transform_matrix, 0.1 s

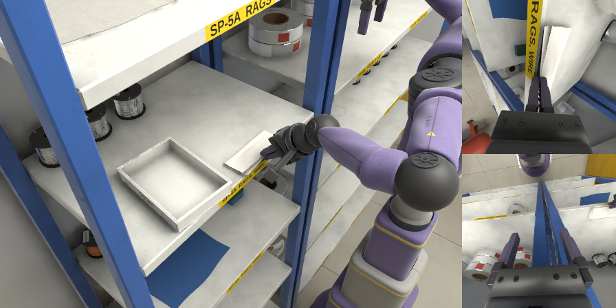R 225 35 1493, 0 0 -100, 0 100 0, 68. L 285 324 1275, 69 1 -72, 72 1 69, 2. Camera -79 855 1884, 48 -54 -69, -76 -64 -3
right matrix: -1.000 -0.001 -0.002 0.225 -0.001 1.000 -0.001 0.035 0.002 -0.001 -1.000 1.493; gripper: 0.068
left matrix: -0.011 0.724 0.689 0.285 1.000 0.008 0.008 0.324 0.001 0.689 -0.724 1.275; gripper: 0.002

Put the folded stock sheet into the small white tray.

left matrix: -0.011 0.724 0.689 0.285 1.000 0.007 0.009 0.324 0.001 0.689 -0.724 1.276; gripper: 0.001
